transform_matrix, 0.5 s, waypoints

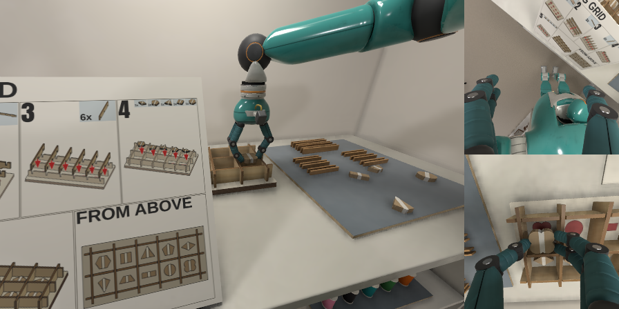R 419 -389 75, 0 0 -100, 56 83 0, 35, tips 0 -26 146, 12 26 146, -12 26 147. L 338 154 454, 0 0 -100, 0 -100 0, 126, tips 0 75 145, 12 -74 147, -12 -74 147. Base. Head -46 25. Camera 171 -66 264, 63 -65 -42, -72 -70 0
right matrix: -0.826 0.563 0.002 0.419 0.563 0.826 -0.003 -0.389 -0.003 -0.001 -1.000 0.075; gripper: 0.035; thumb: 0.000 -0.026 0.146; index: 0.012 0.026 0.146; middle: -0.012 0.026 0.147
left matrix: 1.000 0.000 0.000 0.338 0.000 -1.000 0.001 0.154 0.000 -0.001 -1.000 0.454; gripper: 0.126; thumb: 0.000 0.075 0.145; index: 0.012 -0.074 0.147; middle: -0.012 -0.074 0.147
base: 0.000 0.000 0.000
head: -0.798 0.438

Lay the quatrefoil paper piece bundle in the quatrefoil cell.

right gripper: 0.045; thumb: 0.000 -0.032 0.146; index: 0.012 0.031 0.147; middle: -0.012 0.031 0.147
head: -0.797 0.437
